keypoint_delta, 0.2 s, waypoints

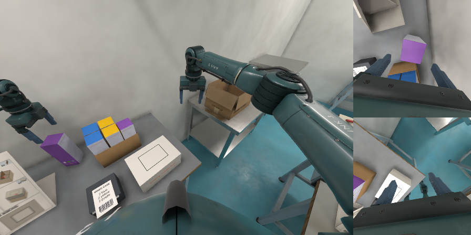R 70 333 496, 0 100 0, 100 0 1, 82. L -588 400 354, -1 100 0, -23 0 97, 104. Base. Head 0 42. Camera 651, 0 67 74, 100 0 0

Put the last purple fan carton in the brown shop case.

R500500501500500497500500499 L490560497503501490498501510 B500500500 E501500
